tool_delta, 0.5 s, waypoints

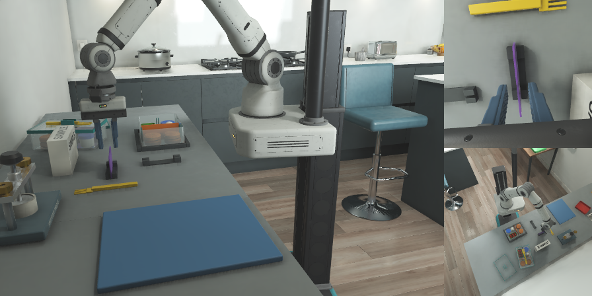R -309 299 951, 0 100 0, -97 0 -25, 27. Base. Camera 383, -1 32 95, 100 2 0

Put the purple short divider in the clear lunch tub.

R500500500500500500497 B501500500
